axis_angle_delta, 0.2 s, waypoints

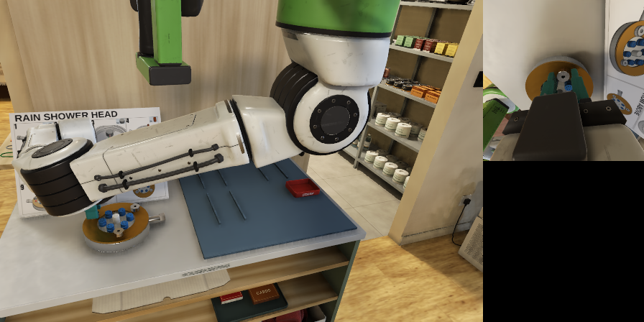R 778 319 917, 0 -1 -100, 98 -20 0, 31. Base. Camera -5 287 1463, 78 -41 -47, -43 -90 7

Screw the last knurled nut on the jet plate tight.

position: 0.0 0.0 0.0; rotation: 0.00 0.00 1.00 28.0
base: 0.0 0.0 0.0
